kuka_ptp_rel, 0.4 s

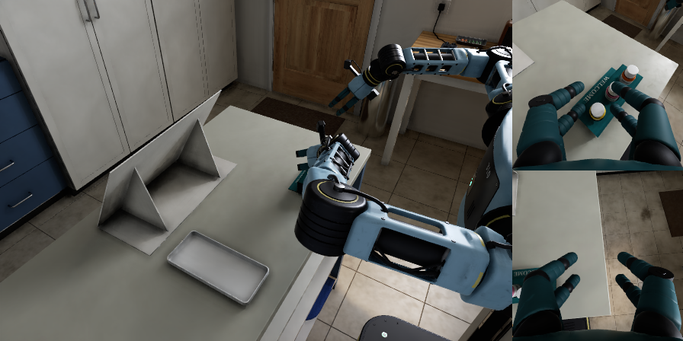R joints 54 89 -50 120 -112 67 -46, 505 -397 156, 57 -8 -82, -15 -99 0, 54, tips 19 -35 131, 19 35 131, -19 35 131, -19 -35 131. L joints 99 15 -109 101 55 -36 147, 500 -134 110, 45 -59 -68, -80 -61 0, 36, tips 19 26 131, 19 -26 131, -19 -27 131, -19 27 131. Torso joints 682. Base. Camera 269 654 757, 36 -67 -65, -89 -46 -1

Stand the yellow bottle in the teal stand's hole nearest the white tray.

R: PTP_REL {A1 -0.03, A2 -0.04, A3 -0.02, A4 0.00, A5 -0.07, A6 -0.01, A7 0.04}
R: GRIP(54.3)
L: PTP_REL {A1 7.68, A2 6.61, A3 1.78, A4 8.86, A5 7.28, A6 -2.49, A7 -1.74}
L: GRIP(36.2)
